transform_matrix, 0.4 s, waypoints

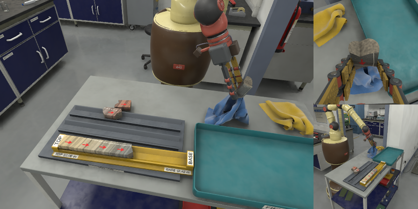R 543 206 183, 15 50 -85, 95 -32 -2, 46. Base. Camera 1110 5 583, -74 -9 -67, -15 99 3
matrix: 0.285 0.946 0.154 0.543 0.804 -0.324 0.499 0.206 0.522 -0.018 -0.853 0.183; gripper: 0.046
base: 0.000 0.000 0.000

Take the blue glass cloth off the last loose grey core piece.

matrix: 0.286 0.946 0.154 0.544 0.803 -0.325 0.500 0.205 0.523 -0.019 -0.852 0.183; gripper: 0.037
